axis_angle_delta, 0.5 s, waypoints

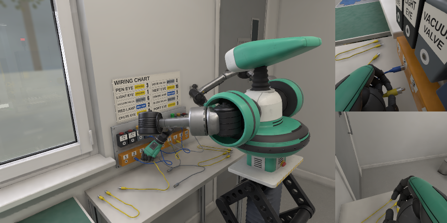R 448 -197 282, 44 -30 -85, -57 -82 0, 10, tips 17 29 106, 17 65 108, 6 43 74, -10 40 66, -21 39 59. L 556 214 85, 48 -9 -88, 15 -97 18, 2, tips 17 -34 106, 18 -57 108, 6 -45 63, -10 -43 56, -22 -42 51. Base. Camera -371 810 666, 74 -61 -27, -65 -76 -5

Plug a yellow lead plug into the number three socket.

right position: 0.0 -0.1 0.1; rotation: 0.60 0.61 0.52 0.6; gripper: 1.1; thumb: 0.0 0.0 0.0; index: 0.0 0.0 0.0; middle: 0.0 0.0 0.0; ring: 0.0 0.0 0.0; little: 0.0 0.0 0.0
left position: -0.1 0.0 0.1; rotation: 0.04 -0.63 -0.77 0.7; gripper: 0.0; thumb: 0.2 -1.4 -0.7; index: 0.3 1.3 -0.8; middle: 0.0 0.0 0.1; ring: -0.1 0.1 0.1; little: 0.1 0.0 0.0
base: 0.0 -0.1 0.0
